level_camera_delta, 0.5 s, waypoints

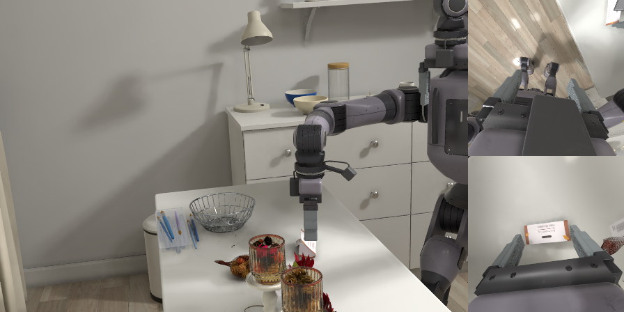R 144 515 1265, -2 100 -1, -11 -1 -99, 94. L 458 244 1285, 0 100 0, -81 0 59, 94. Camera 572, -2 26 97, 100 6 0

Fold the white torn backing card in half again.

R494528499500501500501 L500500500
